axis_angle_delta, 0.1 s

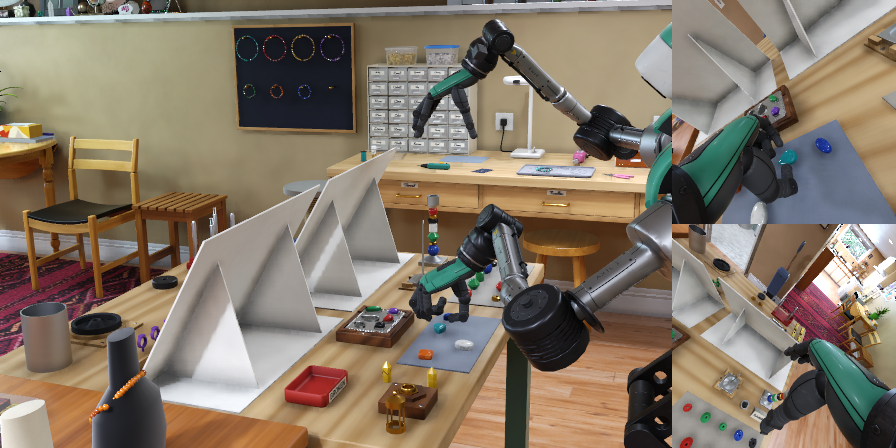R 539 -286 326, 0 0 -100, 100 0 0, 96, tips 15 -12 123, 21 106 124, 4 106 125, -13 107 122, -28 104 102. L 482 9 16, 0 0 -100, -99 -11 0, 16, tips 17 -25 106, 17 -69 108, 6 -43 74, -10 -40 66, -21 -39 60. Base. Camera 149 1463 583, 33 -91 -24, -94 -34 -3

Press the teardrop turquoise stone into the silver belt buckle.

right position: 0.0 0.0 0.0; thumb: 0.0 0.0 0.0
left position: -0.1 -0.1 -0.1; rotation: 0.55 0.81 0.20 0.2; gripper: 1.5; thumb: 0.0 0.0 0.0; index: 0.0 0.0 0.0; middle: 0.0 0.0 0.0; ring: 0.0 0.0 0.0; little: 0.1 0.0 0.0
